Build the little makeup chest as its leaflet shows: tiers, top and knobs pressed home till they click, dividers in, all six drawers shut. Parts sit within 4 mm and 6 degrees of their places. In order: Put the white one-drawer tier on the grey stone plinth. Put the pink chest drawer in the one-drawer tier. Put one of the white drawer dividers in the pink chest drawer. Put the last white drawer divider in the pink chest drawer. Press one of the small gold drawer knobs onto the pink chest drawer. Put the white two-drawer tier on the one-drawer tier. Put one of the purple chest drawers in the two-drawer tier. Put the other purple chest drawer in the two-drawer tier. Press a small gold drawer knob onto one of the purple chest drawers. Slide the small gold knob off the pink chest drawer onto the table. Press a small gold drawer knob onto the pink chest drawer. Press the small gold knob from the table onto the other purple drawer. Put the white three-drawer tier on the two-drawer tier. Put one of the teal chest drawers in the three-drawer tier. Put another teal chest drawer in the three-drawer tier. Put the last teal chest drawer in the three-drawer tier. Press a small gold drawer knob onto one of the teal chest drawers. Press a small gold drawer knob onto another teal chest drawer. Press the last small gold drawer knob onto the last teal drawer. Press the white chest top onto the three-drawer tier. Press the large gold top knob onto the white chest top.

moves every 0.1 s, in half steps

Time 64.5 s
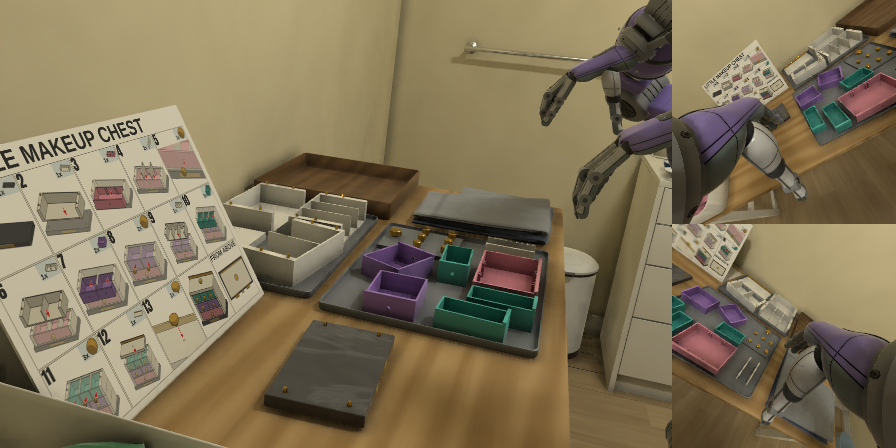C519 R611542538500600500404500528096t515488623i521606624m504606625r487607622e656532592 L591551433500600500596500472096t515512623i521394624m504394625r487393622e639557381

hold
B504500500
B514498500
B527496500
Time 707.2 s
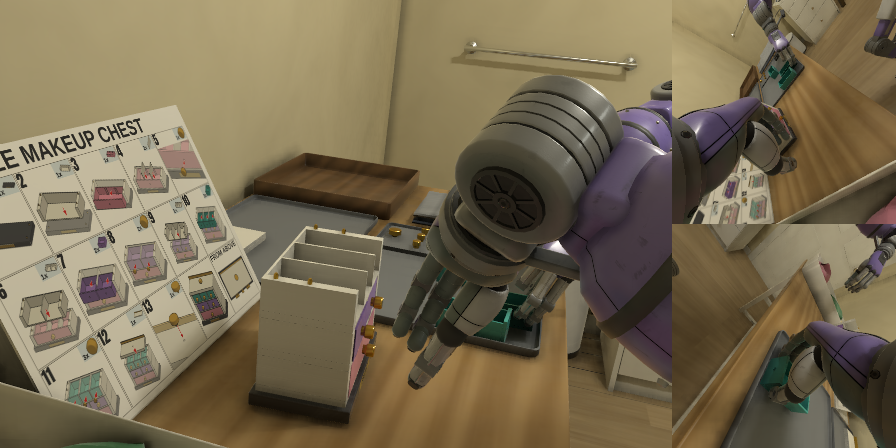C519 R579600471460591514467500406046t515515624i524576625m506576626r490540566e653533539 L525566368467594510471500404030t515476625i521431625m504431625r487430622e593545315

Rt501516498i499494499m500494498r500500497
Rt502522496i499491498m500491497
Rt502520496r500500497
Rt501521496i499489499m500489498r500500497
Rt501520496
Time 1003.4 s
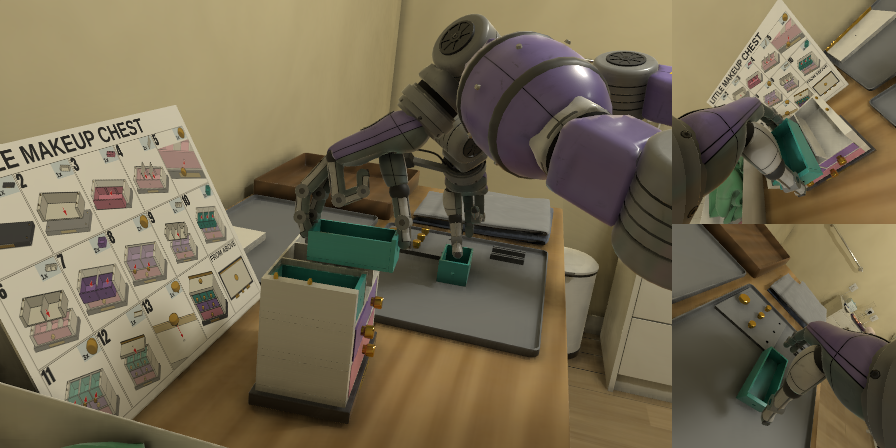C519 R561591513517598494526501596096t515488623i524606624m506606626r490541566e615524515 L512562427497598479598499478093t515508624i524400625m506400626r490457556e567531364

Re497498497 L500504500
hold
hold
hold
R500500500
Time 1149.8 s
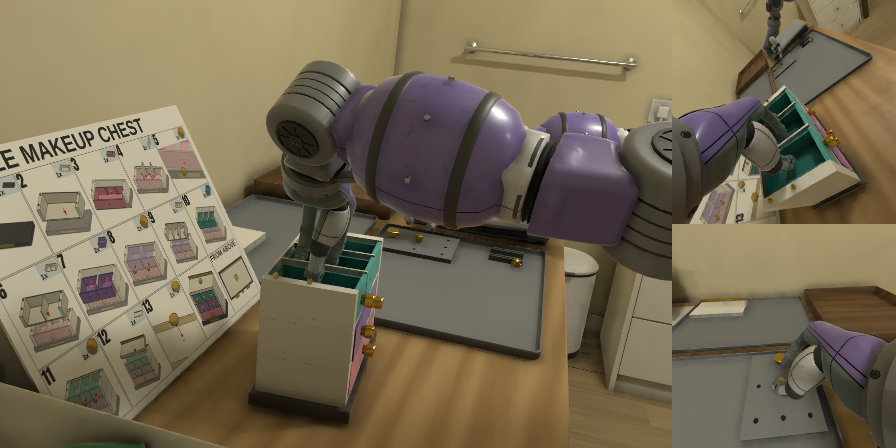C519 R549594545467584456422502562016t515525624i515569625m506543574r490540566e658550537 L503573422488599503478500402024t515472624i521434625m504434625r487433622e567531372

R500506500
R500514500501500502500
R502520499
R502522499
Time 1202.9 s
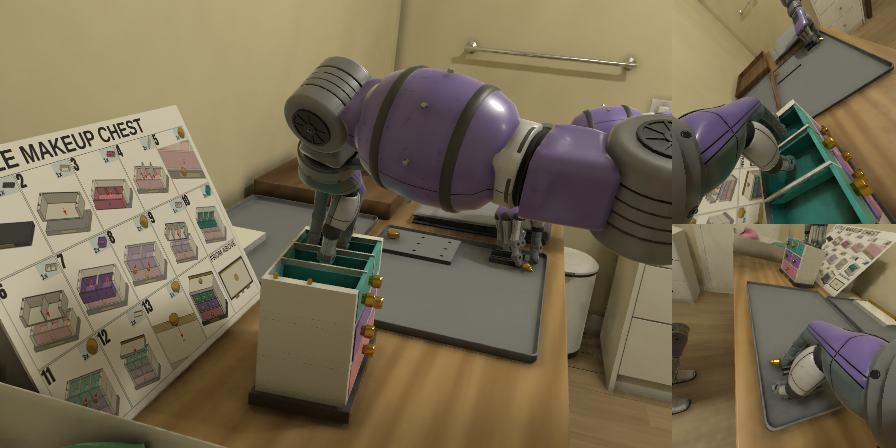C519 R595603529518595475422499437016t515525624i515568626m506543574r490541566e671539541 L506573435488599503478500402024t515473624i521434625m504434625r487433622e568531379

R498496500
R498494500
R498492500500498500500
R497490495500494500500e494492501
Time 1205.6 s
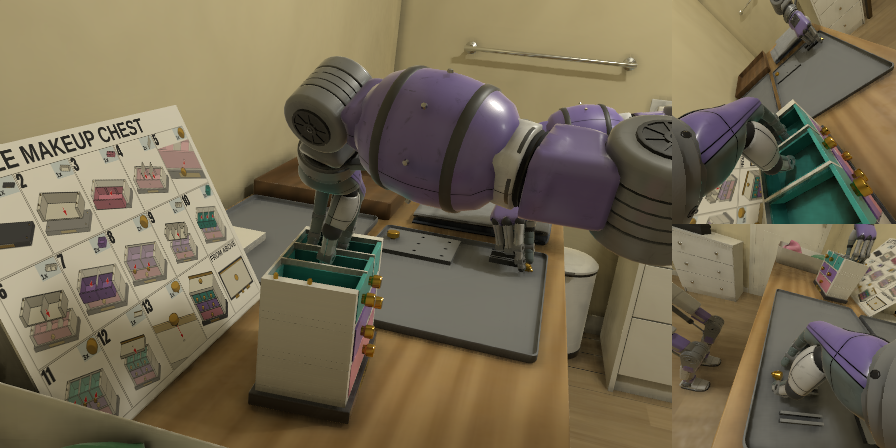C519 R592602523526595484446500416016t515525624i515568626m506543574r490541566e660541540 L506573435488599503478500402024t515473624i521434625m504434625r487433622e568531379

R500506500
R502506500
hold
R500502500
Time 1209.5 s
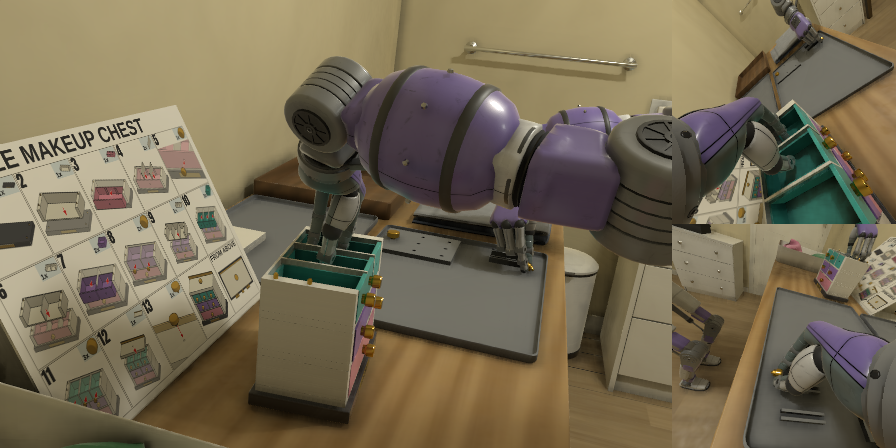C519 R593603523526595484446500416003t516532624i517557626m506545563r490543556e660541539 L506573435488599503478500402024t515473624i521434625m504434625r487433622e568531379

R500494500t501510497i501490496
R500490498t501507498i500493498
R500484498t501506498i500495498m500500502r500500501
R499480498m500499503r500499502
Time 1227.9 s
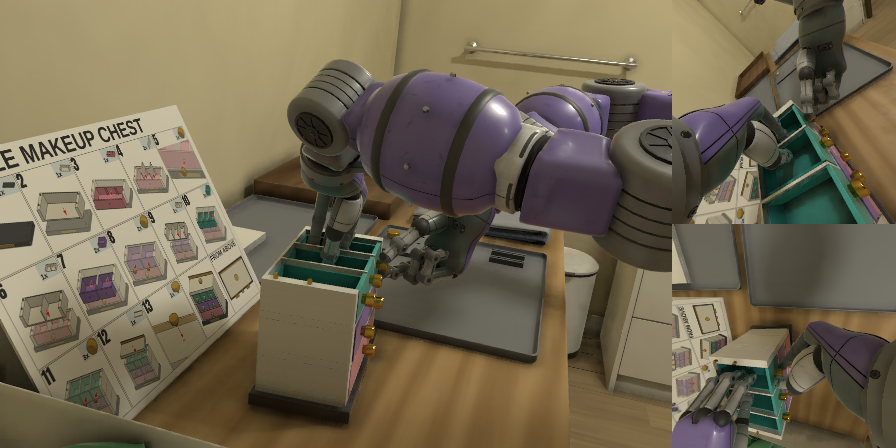C519 R524575439419524447511596527002t514534624i517557626m507545563r489544556e609533509 L506574435488599503478500402004t513463624i521445625m504444626r487443621e567532378

R500500502t502516495i503481493 Lt505484494i500509496
Ri503482493 Lt505484495i500509497m500508497
Rt501515495 Lt504485495
Ri502483493 L498506500
Rt501514495
R500500500 Lt504486495
R502500499 Lm501507496
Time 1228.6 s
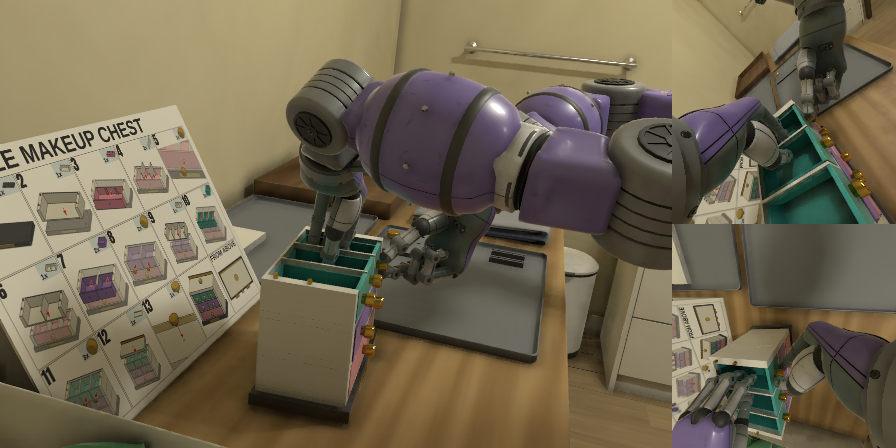C519 R524575439418524447511596527003t513533624i516557626m507545563r489544556e610533509 L506574435488599503478500402004t514463624i522445625m504444626r487444621e568532378

Rt501514496 L496506499i499508497
R502500499
Lm500507497
L498506500t503486496
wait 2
R503502497
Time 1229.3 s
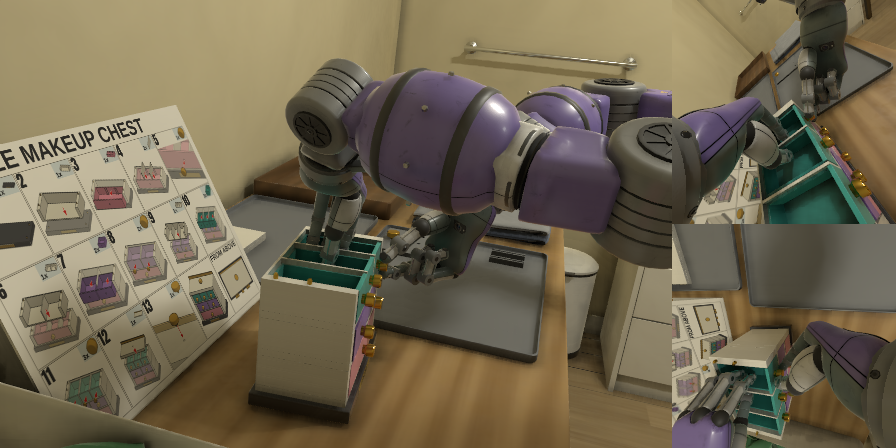C519 R524575439418524448511596527003t514533624i516557626m507545563r489544556e609533509 L506574435488599503478500402004t514464624i521445625m504444626r487444621e568531378

R503504497
hold
hold
Lt503486495
hold
Rt499514495i503484494
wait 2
R500502498 L496502499
L496500499t502486495
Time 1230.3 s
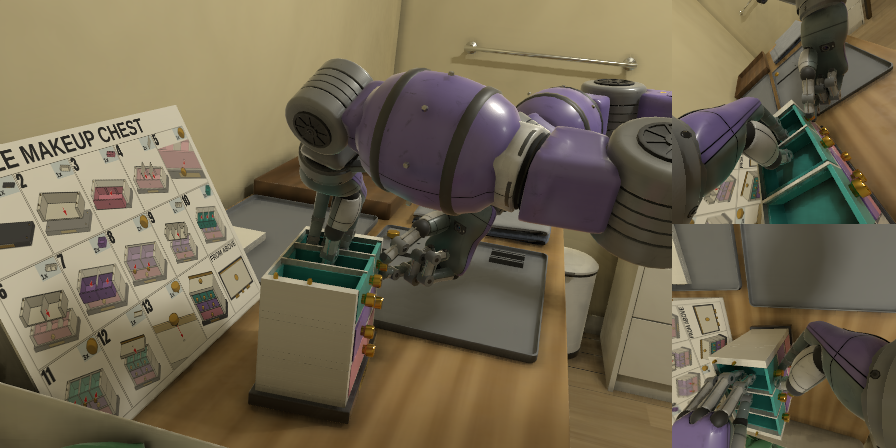C519 R524576439418524448511596527003t514532624i517556626m507545563r489544556e609533509 L506574435488599503478500402004t514463624i521445625m504444626r487444621e568531379

R500502498
L496500499
hold
hold
Rt499508498i501492497 L498498500t501493498i499504498m500503498
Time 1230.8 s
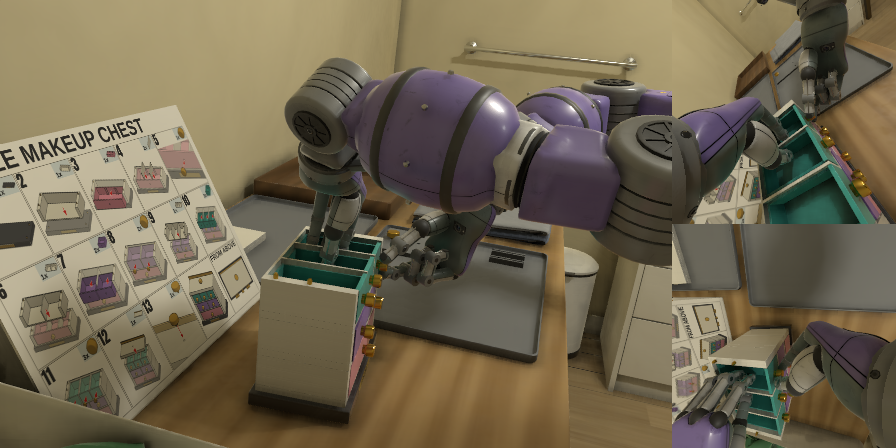C519 R524576439418524447511596527003t514532624i517556626m507545563r489544556e609533509 L506574435488599503478500402004t514463624i521444625m504444626r487444621e568531379

Rt500501500i500500501 Lt499500500i500501500m500501500r500501500
Rt500499500i500501500 Lt500501500i500499500m500499500r500499500
Rt500499500i500501500 Lt500501500i500498500m500498500r500498500
R498502500t500498500i500502499 Lt500502500i500498500m500498500r500497500
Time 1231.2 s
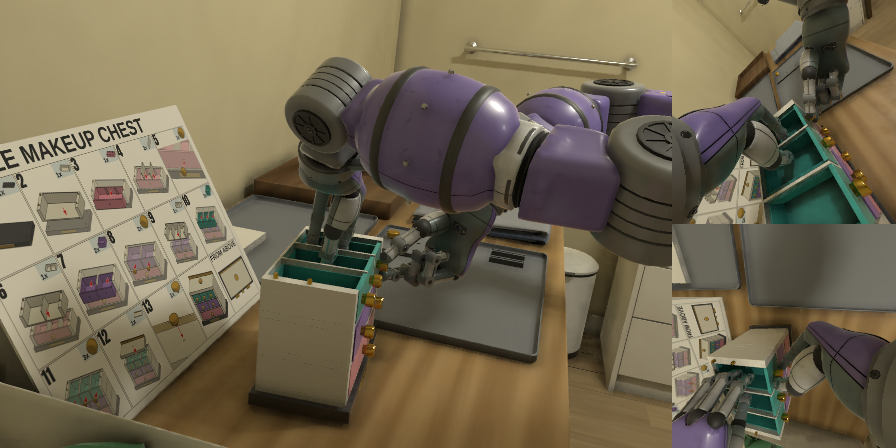C519 R524576438419524447511596527006t514530624i516558626m507545563r489544556e609533509 L506573435488599503478500402008t514465624i521442626m504442626r487442621e568531379

Rt500498499i500503499 Lt500503500i500497500m500497500r500497500
Rt500491499i499511499m500500502r500498504 Lt501508500i500492500m500491499r500492500
Rt501493500i499510500m500499507r500499505 Lt501506500m500492499
Rt501497501i499507500m500500505r500499505
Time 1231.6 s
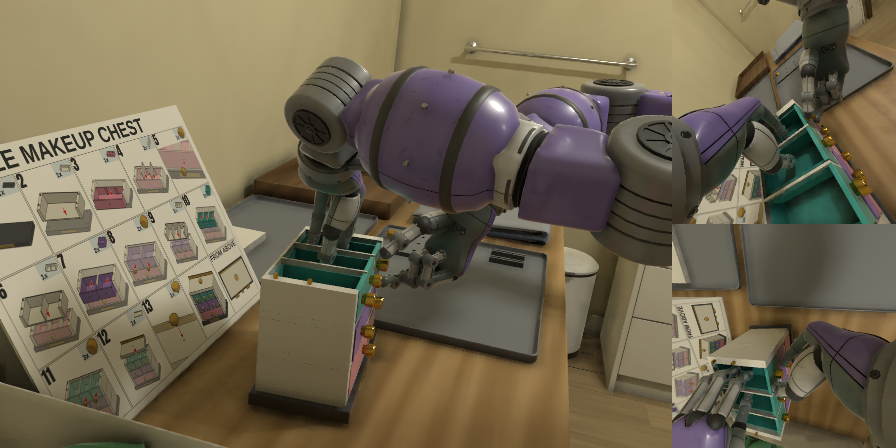C519 R524576439419524447511596527018t514523624i516568625m507544568r489542560e609533509 L506573435488599503479500402023t514472624i521435626m504434626r487434621e568531379

Rt501502501m500500503r501499505
Rm500500502r501499504
R502500500r501499504 L500496500
R506500499m500500502 L500492500
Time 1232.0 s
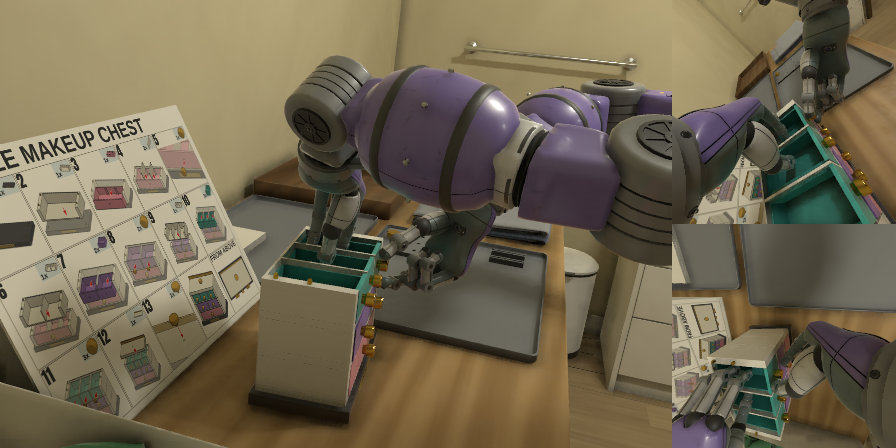C519 R524576439418524447511596527016t515525625i515569625m507544570r490541565e609533509 L506573435488599503479500402024t515473624i521434626m504433626r487434621e568531379

R508500500m500500502r500499502 L500486500m500501500
R508500500m500500502 L500484500
R508500500m500500502 L500482500
R511500498m500500502 L500482500
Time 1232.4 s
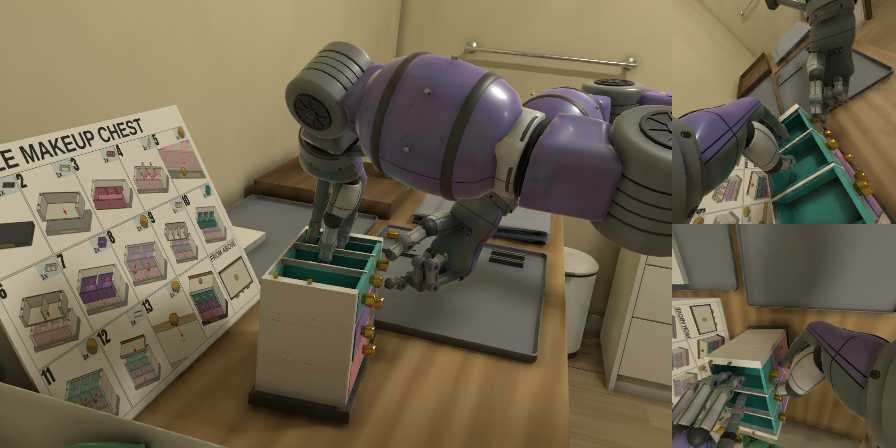C519 R526576438418524447511596527016t515526625i515569625m507544572r490540566e610533510 L506569435488599503478500402024t515473624i521434626m504434626r487434621e568529379

R511500498 L500480500
R511500498m500500502 L500480502
R511500498 L500482502
R513502499 L500482500
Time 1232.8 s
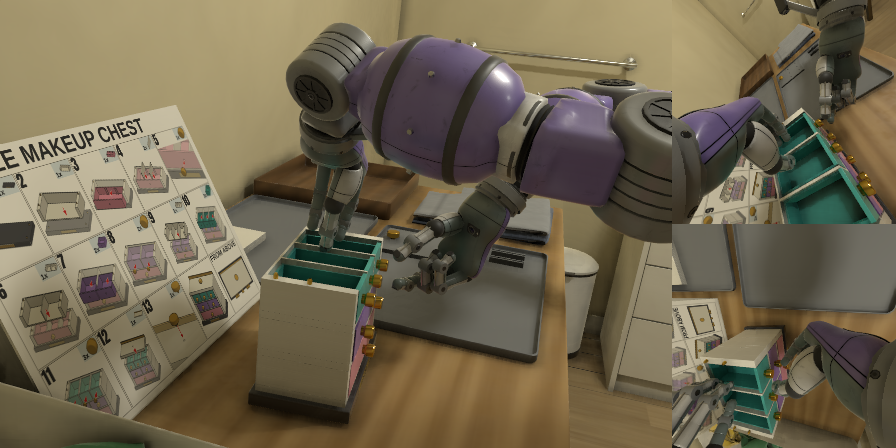C519 R528576438418524447511596527016t515526625i515569625m507544574r490540566e611533511 L506565435488599503478500402024t515473624i521434626m504434626r487434621e568527380

R513502499 L500482500
R511500498 L500482500
R506500499 L500486500
R504500499 L500490500
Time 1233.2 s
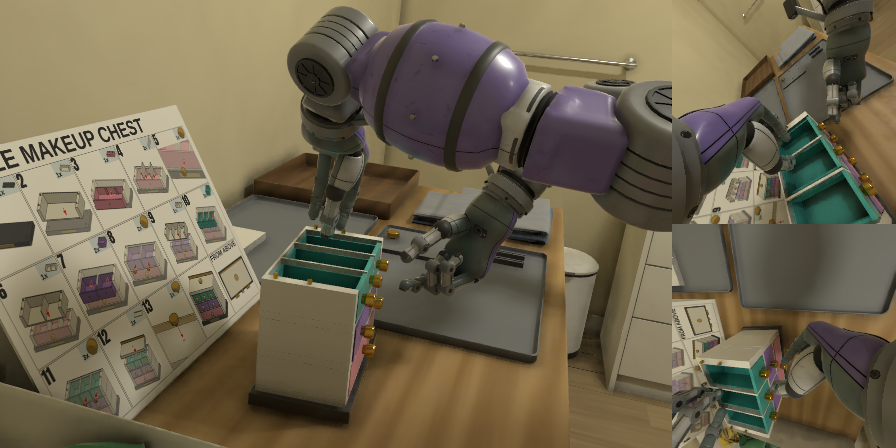C519 R530576438418524447511596527016t515526625i515569625m507544574r490540566e611533512 L506562435488599503479500402024t515473624i521434626m504434626r487434621e568525381

hold
R502500500
hold
hold
hold
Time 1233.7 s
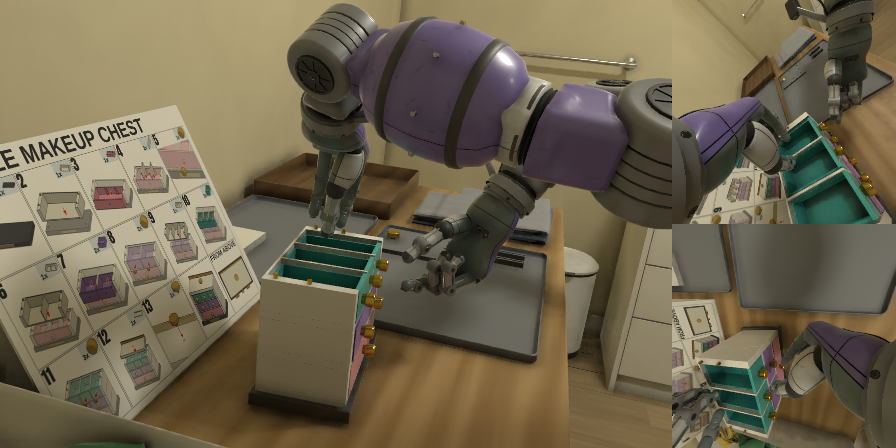C519 R531576438418524447511596527016t515526625i515569625m507544574r490540566e612533512 L506562435488599503478500402024t515473624i521434626m504434626r487434621e568524382

L505494487
L510488474500498502500
L518482457e497506417
L522478450500498500500
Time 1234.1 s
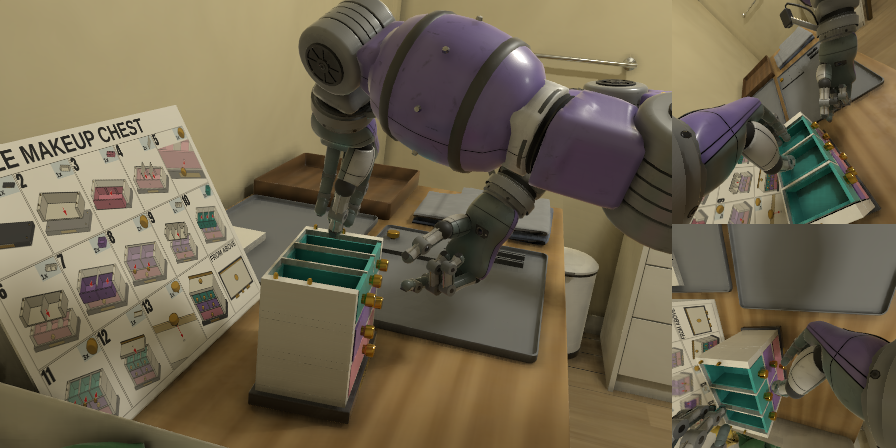C519 R530576438418524447511596527016t515526625i515569625m507544574r490540566e612533512 L508559430487599502479499402024t515473624i521434626m504434626r487434621e567526371

L520478447502498500500
L520478447501496502500
R498502491 L519478445
R494504480501500502500 L521478445500498502500
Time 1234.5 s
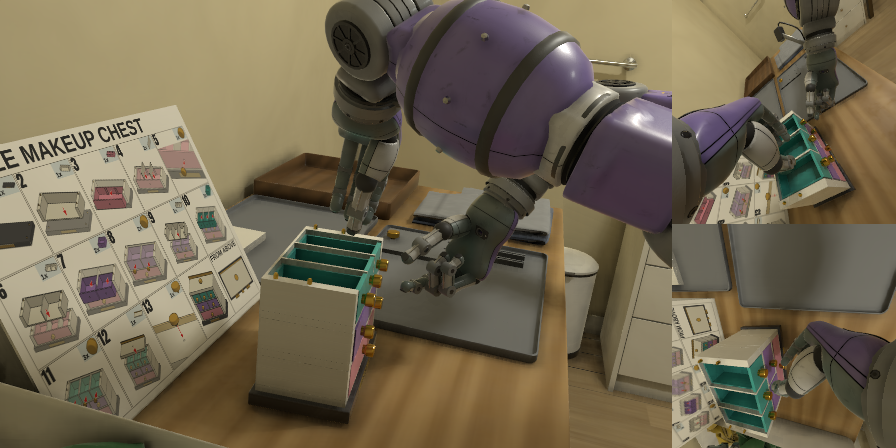C519 R530576437418524447511596527016t515526625i515569625m507544574r490540566e611533511 L512554417485599502482499402024t515473624i521434626m504434626r487434621e569526355

R493508470e483500478 L523482446500498502500
R492510465501500504500 L525486444e521498437
R491508461501500504500 L529490445502498500500
R491506461501500504500 L531492446502496500500
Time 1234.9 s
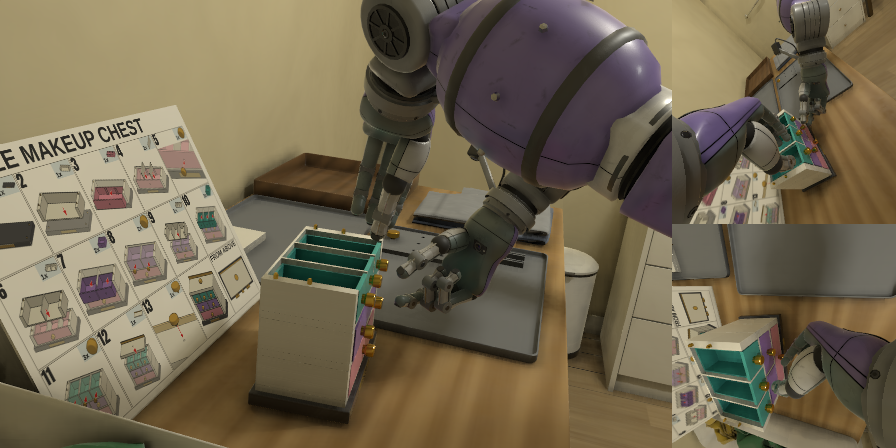C519 R528578429418522447508596528016t515526625i515569625m507544574r490540566e607534506 L518551406483599502484500401024t515473624i521434626m504434626r487434621e573526341

R492506463 L531496446
R493506468501500504500 L529498445500498502500
R493506468 L529500445500498502500
R493506470501500504500 L529500447500498502500
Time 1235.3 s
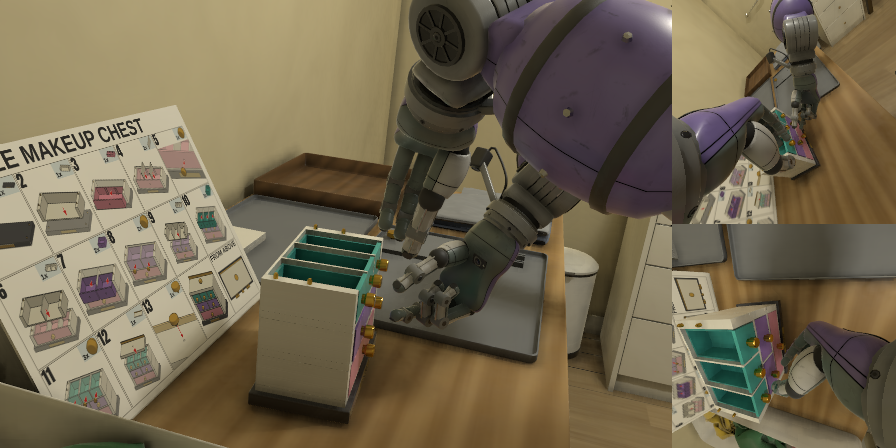C519 R526579422417520448506596528016t515526625i515569625m507544574r490540566e604536500 L524550394481598502486499401024t515473624i521434626m504434626r487434621e579528329

R493506470 L531498446502498500500
R495506470500500502500 L533498446502498500500
R494506472500500502500 L533500444500496502500
R494506474501500504500 L531500448e543494455
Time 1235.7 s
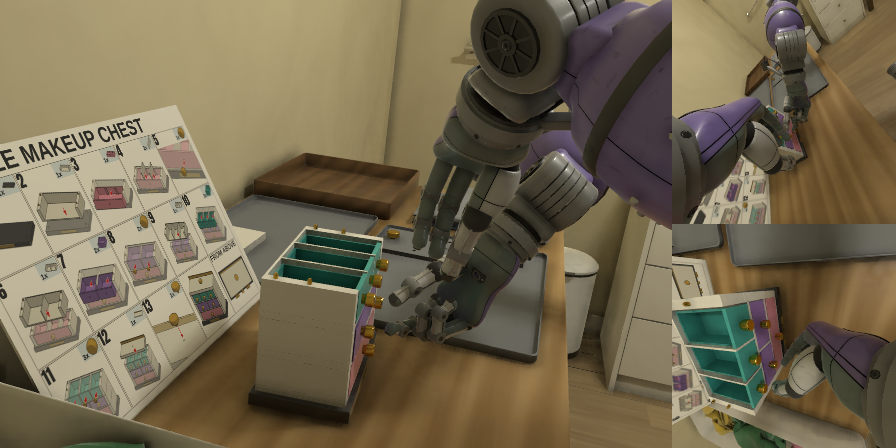C519 R525580416417519448504596529016t515526625i515569625m507544574r490540566e601538494 L531550382479598502488499401024t515473624i521434626m504434626r487434621e588529318

R491504484 L524500458500498500500
R491502496 L517502471
R494502501 L507502485
R496500501
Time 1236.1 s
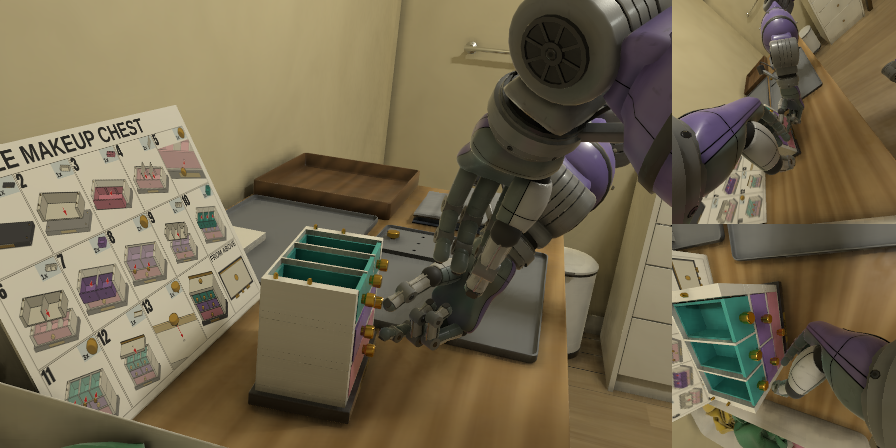C519 R523581414417518448503596529016t515526625i515569625m507544574r490540566e601538492 L534550377479598502489500401024t515473624i521434626m504434626r487434621e593528312

L500500500
hold
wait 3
R498500501
R496500501
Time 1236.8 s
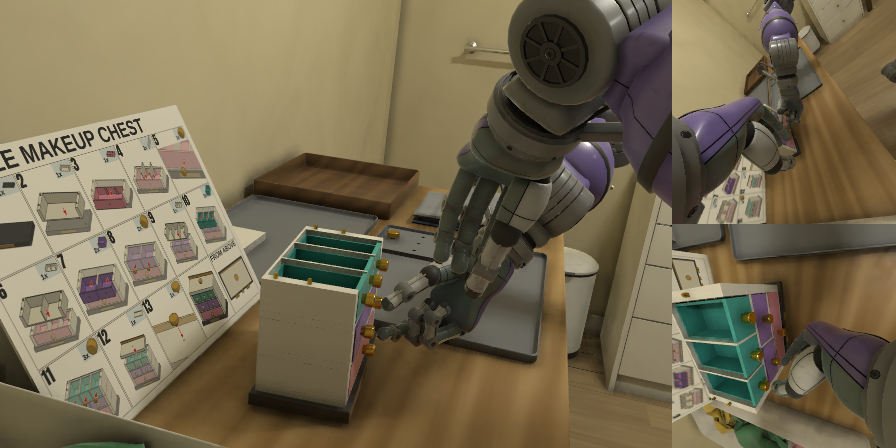C519 R523581415417518448503596529016t515526625i515569625m507544574r490540566e600538492 L534550377480598502488500401024t515473624i521434626m504434626r487434621e593528313

R496500501
R496500501
R496500501
R496498501
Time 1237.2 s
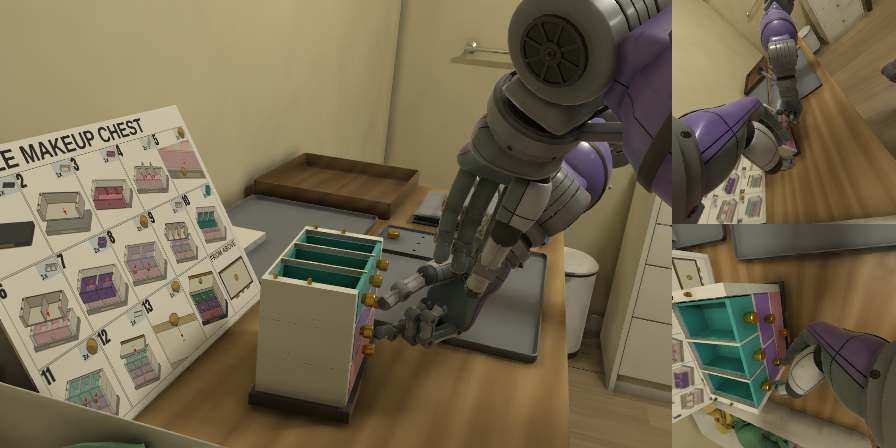C519 R522581415417518448503596529016t515526625i515569625m507544574r490540566e600538491 L534550377480598502488500401024t515473624i521434626m504434626r487434621e593528313

R494498501
R494500501
hold
Ri500499500
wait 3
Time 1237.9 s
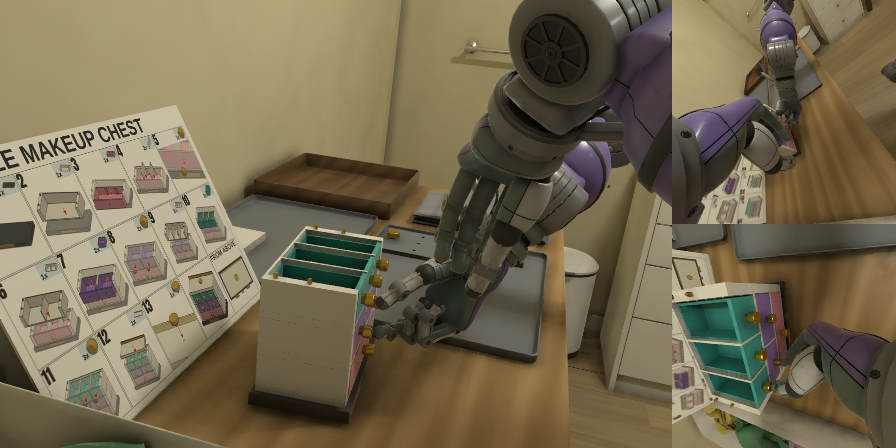C519 R522581415417519448503596529015t515526625i515568625m507544574r490540566e600538491 L534550377480598502488500401024t515473624i521434626m504434626r487434621e593528313

R504498501
R511496505
R521496505
R527494506
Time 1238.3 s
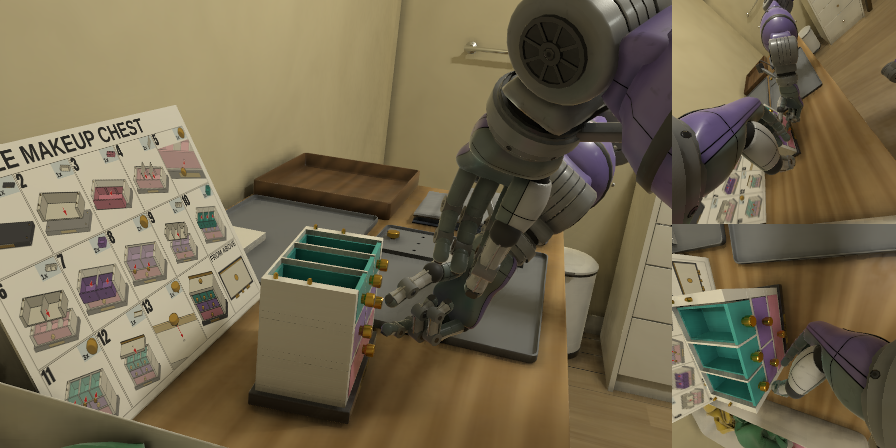C519 R525580416417518448503596529015t515526625i515568625m507544574r490540566e601538493 L534550377480598502488500401024t515473624i521434626m504434626r487434621e593528313

R528494511498504500500
R527494516494508499500
R525496518491512496500
R522496519489516495500
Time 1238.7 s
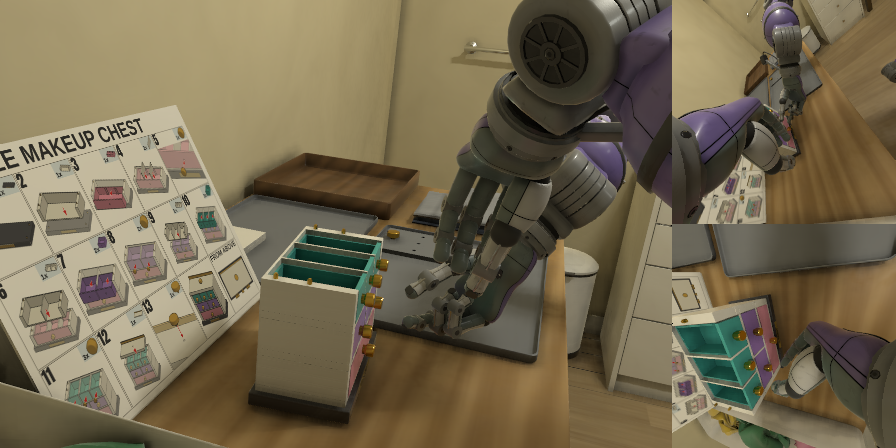C519 R530579419414517453506597524015t515526625i515568625m507544574r490540566e603538498 L534550377480598502488500401024t515473624i521434626m504434626r487434621e593528313

R519498523485522494500
R518500527481528494500
R518500529479530493500
R516498530479530493500
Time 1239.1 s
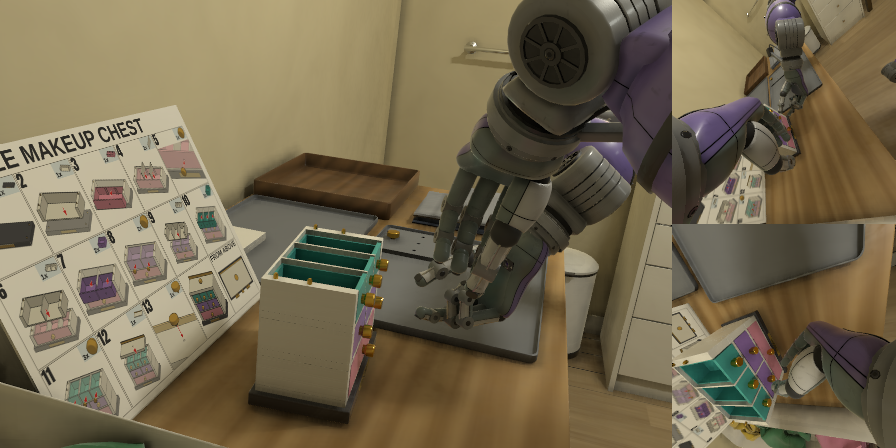C519 R534578426406516469514599508015t515526625i515568625m507544574r490540566e606541501 L534550377480598502488500401024t515473624i521434626m504434626r487434621e593528313

R514498528479530491500
R512498527479532493500
R512498527479530493500
R512498529479530493500
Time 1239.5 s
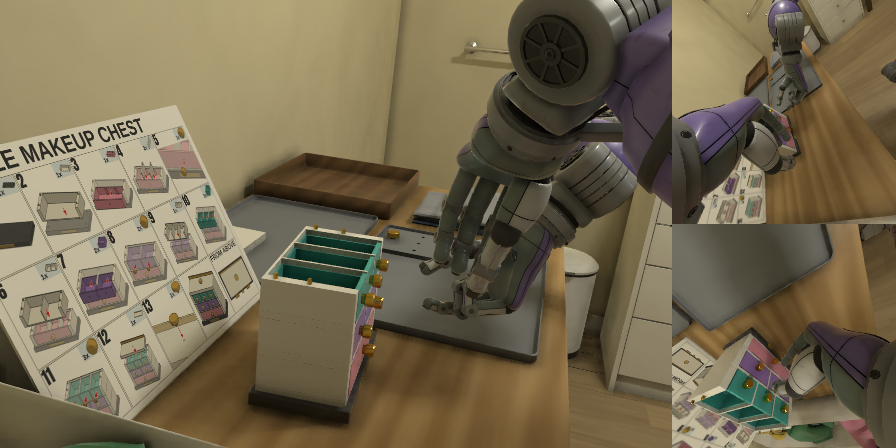C519 R537578432402518487519597489015t515526625i515568625m507544574r490540566e608545504 L534550377480598502488500401024t515473624i521434626m504434626r487434621e593528313

R511498531479530493500
R511500531479532495500
R512500529479532495500
R512500527479530495500
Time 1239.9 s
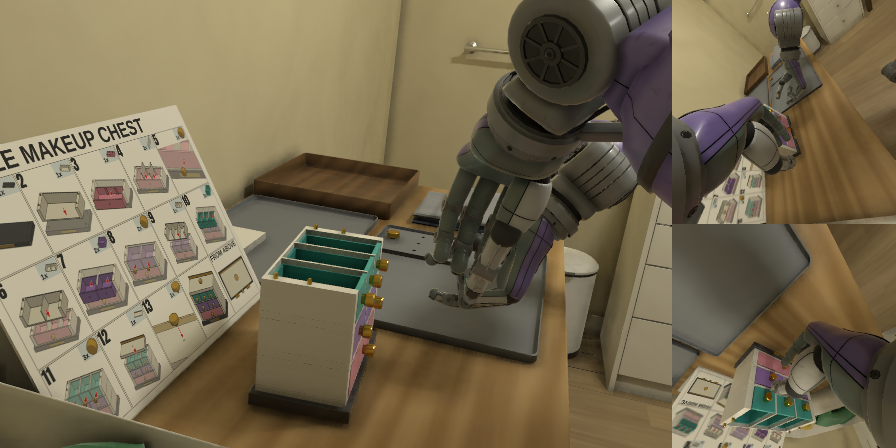C519 R539578440403521507518593469015t515526625i515568625m507544574r490540566e610548506 L534550377480598502488500401024t515473624i521434626m504434626r487434621e593528313

R510498529479530495500
R508498528479530495500
R508498528479532495500
R506500528481530495500
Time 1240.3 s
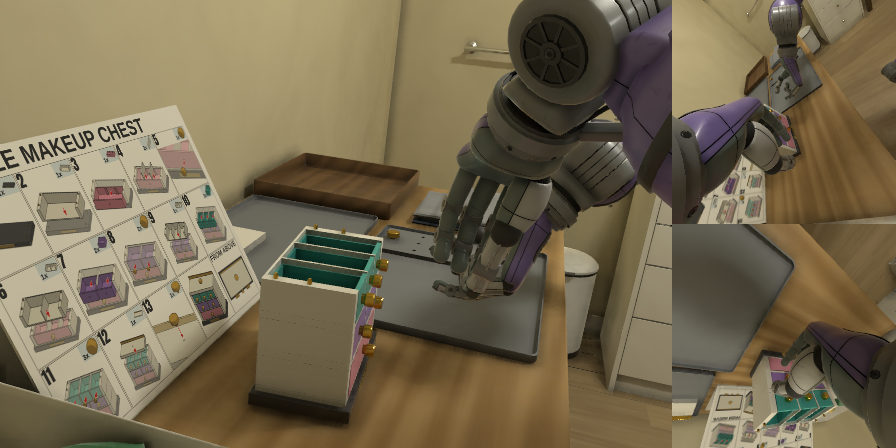C519 R542578447407528525512586451015t515526625i515568625m507544574r490540566e613551508 L534550377480598502488500401024t515473624i521434626m504434626r487434621e593528313

R504498528480530497500
R502498527478532497500
R501498529478532497500
R500498529478530497500
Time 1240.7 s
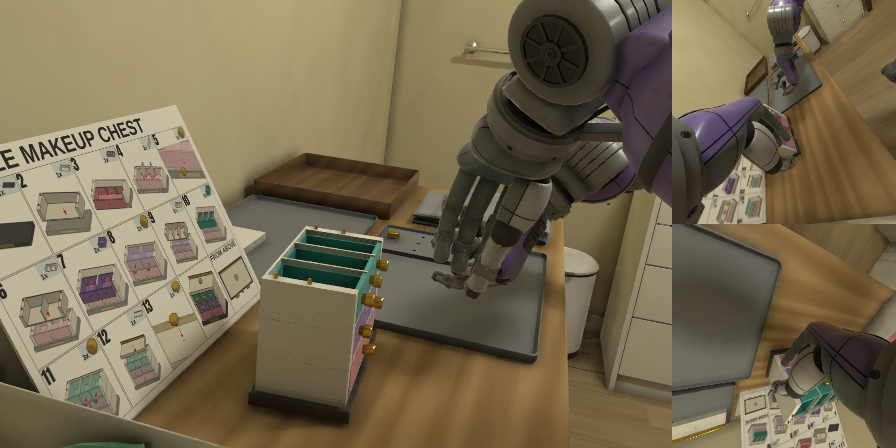C519 R542577452414534539502578438015t515526625i515568625m507544574r490540566e615553510 L534550377480598502488500401024t515473624i521434626m504434626r487434621e593528313

R500500527478530497500
R500500527478532497500
R498498526478532499500
R498500524480528497500e505502505
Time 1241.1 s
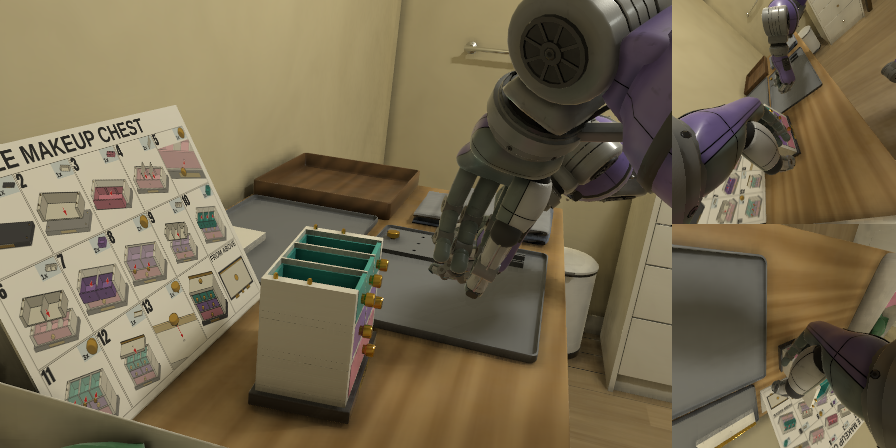C519 R543578459427544552486565425015t515526625i515568625m507544574r490540566e617556511 L534550377480598502488500401024t515473624i521434626m504434626r487434621e593528313

R498500516488518499500
hold
hold
hold
R500498510492512500500
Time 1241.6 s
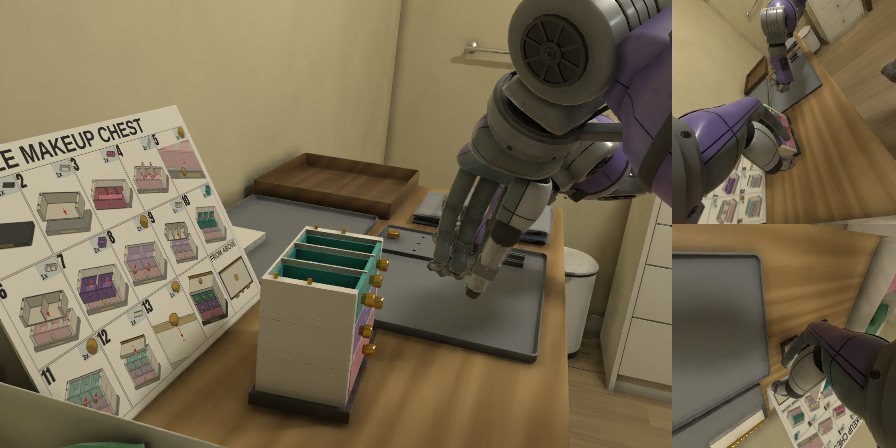C519 R543578461430546555482563424015t515526625i515568625m507544574r490540566e617556511 L534550377480598502489500401024t515473624i521434626m504434626r487434621e593528313

R497498520482526498500
R494498525478530499500
R492500525478530499500
R492500527480530499500
